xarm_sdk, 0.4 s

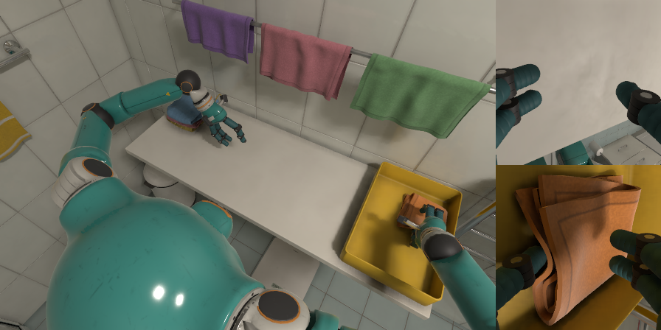R 558 -431 906, 71 7 -70, 70 3 71, 50, tips 0 -34 146, 12 33 147, -12 33 147. L 462 176 976, 14 -54 -83, 5 -83 55, 60, tips 0 39 146, 12 -38 147, -12 -38 147. Base. Camera -21 -249 1667, 48 37 -79, 58 -81 -2
right.set_servo_cartesian([558.2, -430.9, 905.8, 134.8, -1.6, 94.2])
right.set_gripper_position(335)
right.move_thumb(0.0, -34.1, 145.8)
right.move_index(11.5, 32.7, 146.6)
right.move_middle(-11.5, 32.8, 146.7)
left.set_servo_cartesian([461.9, 175.8, 975.6, 146.3, -5.4, 6.9])
left.set_gripper_position(403)
left.move_thumb(0.0, 39.1, 145.7)
left.move_index(11.5, -37.8, 146.7)
left.move_middle(-11.5, -37.7, 147.0)
base.move(0.0, 0.0, 0.0)

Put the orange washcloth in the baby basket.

right.set_servo_cartesian([534.6, -430.6, 916.6, 136.9, -1.4, 94.1])
right.set_gripper_position(362)
right.move_thumb(0.0, -36.1, 145.8)
right.move_index(11.5, 34.7, 146.6)
right.move_middle(-11.5, 34.8, 146.7)
left.set_servo_cartesian([462.0, 175.8, 975.6, 146.4, -5.3, 6.9])
left.set_gripper_position(406)
left.move_thumb(0.0, 39.5, 145.7)
left.move_index(11.5, -37.3, 146.7)
left.move_middle(-11.5, -38.1, 147.0)
base.move(-0.2, 0.2, 0.0)
